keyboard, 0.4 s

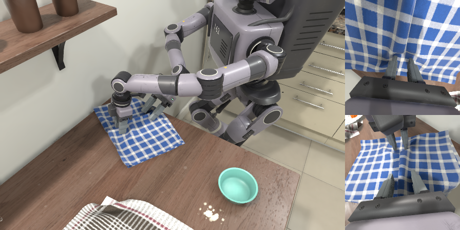R -85 706 724, -62 60 -51, -63 0 78, 46. L -190 710 646, -14 98 -10, 50 -1 -87, 29. Camera 1486, 1 70 71, 100 -2 0

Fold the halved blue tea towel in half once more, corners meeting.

R> a1 f1 w4 z27
